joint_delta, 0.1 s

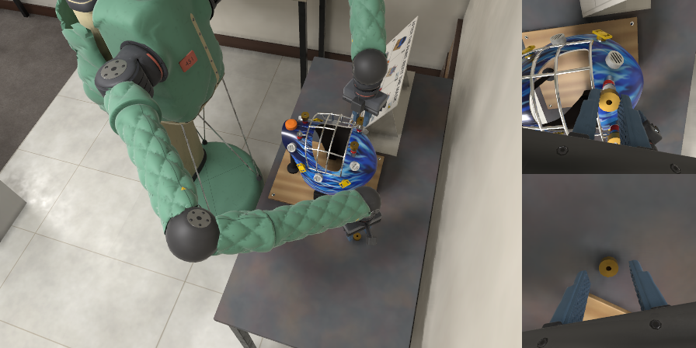R joints 98 41 -122 97 93 -62 -86, 801 -238 761, 0 0 -100, -65 -76 0, 48. L joints 131 16 -133 107 -54 57 141, 710 -13 1025, 0 0 -100, 97 -24 0, 22. Torso joints 618. Base. Camera 880 -822 2044, -30 44 -85, 90 43 -10

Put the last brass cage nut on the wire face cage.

L496498497501496494502478 B500500500
